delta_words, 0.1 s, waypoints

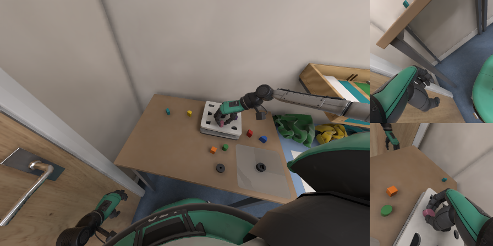R 196 474 387, -3 100 1, -97 -3 23, 13, tips 15 33 124, 24 60 124, 6 62 125, -10 43 56, -22 42 51. L -289 708 62, -1 100 -1, -21 -1 -98, 40, tips 15 -19 125, 21 -74 125, 4 -74 125, -12 -75 122, -27 -77 109. Base. Camera 1353, 1 78 63, 100 -2 0

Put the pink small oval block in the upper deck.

R down 2 close 13t502526489i498488496m500485493r500500500l501498502 L right 0 ccw 1 close 1t501500499i500500500m500499500r500500500l500500500 B500500500
